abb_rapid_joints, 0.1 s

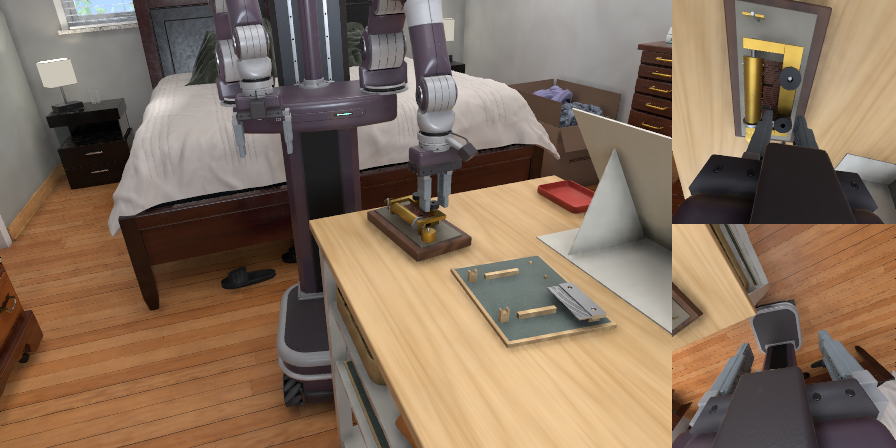R joints -15 3 27 119 0 31 15, 336 -113 184, 0 0 -100, 0 -100 0, 94. L joints 6 34 27 88 0 30 -168, 469 235 80, 0 0 -100, -31 95 0, 32. Torso joints 702. Base. Camera 1370 23 505, -89 0 -45, 4 100 -7
T_ROB_R: MoveAbsJ [-15.3,2.8,27.5,119.2,0.0,30.5,15.4], vmax, fine, tool0;
T_ROB_R: g_MoveTo 94.0;
T_ROB_L: MoveAbsJ [6.4,34.3,27.3,88.4,0.0,30.1,-168.4], vmax, fine, tool0;
T_ROB_L: g_MoveTo 32.3;
Set_torso [702.4];
Set_base [0.0,0.0,0.0];

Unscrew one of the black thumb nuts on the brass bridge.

T_ROB_L: MoveAbsJ [6.4,34.2,27.4,88.5,0.1,30.0,-168.4], vmax, fine, tool0;
T_ROB_L: g_MoveTo 16.4;
Set_base [0.0,0.2,0.0];
